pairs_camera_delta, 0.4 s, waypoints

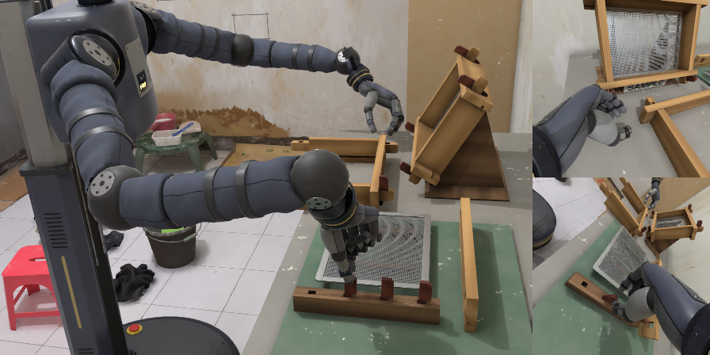R 125 138 910, 24 91 35, 26 -40 88, 7, tips 15 31 124, 16 62 125, 6 43 73, -10 40 65, -21 39 59. L 293 -125 1536, -10 96 -25, -97 -4 26, 24, tips 15 -28 124, 21 -67 125, 4 -67 125, -13 -67 122, -28 -69 109. Camera 1413, -8 -91 -41

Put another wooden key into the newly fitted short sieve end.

R: position x=+0 y=+14 z=+6 rotation rx=+0.4 ry=-0.1 rz=+0.1 grip=-3 thumb thumb_x=+0 thumb_y=+2 thumb_z=+0 index index_x=+0 index_y=-2 index_z=+0 middle middle_x=+1 middle_y=+0 middle_z=+1 ring ring_x=+1 ring_y=+0 ring_z=+0 little little_x=+0 little_y=+0 little_z=+0 | L: position x=+0 y=+0 z=+0 grip=-1 thumb thumb_x=+0 thumb_y=+0 thumb_z=+0 index index_x=+0 index_y=+0 index_z=+0 middle middle_x=+0 middle_y=+0 middle_z=+0 ring ring_x=+0 ring_y=+0 ring_z=+0 little little_x=+0 little_y=+0 little_z=+0
